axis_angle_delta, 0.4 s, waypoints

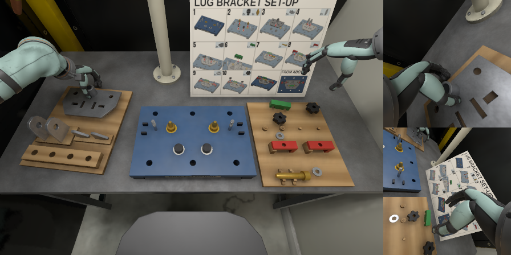R 481 -315 194, 0 -1 -100, 76 65 -1, 60, tips 13 3 104, 18 76 105, 3 76 105. L 583 347 38, -15 1 -99, -98 11 15, 52, tips 13 -7 104, 20 -72 105, 6 -72 105. Base. Head 0 50. Camera 156 0 510, 50 0 -87, 0 -100 0

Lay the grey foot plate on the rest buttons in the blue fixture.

right position: 0.0 0.0 0.0; rotation: 0.12 -0.01 -0.99 0.8; gripper: 6.0; thumb: 0.0 0.0 0.0; index: 0.0 0.0 0.0; middle: 0.0 0.0 0.0
left position: 2.5 -0.3 -0.3; rotation: 0.71 -0.63 0.31 0.1; gripper: 5.2; thumb: 0.0 0.0 0.0; index: 0.0 0.0 0.0; middle: 0.0 0.0 0.0
base: 0.0 0.0 0.0
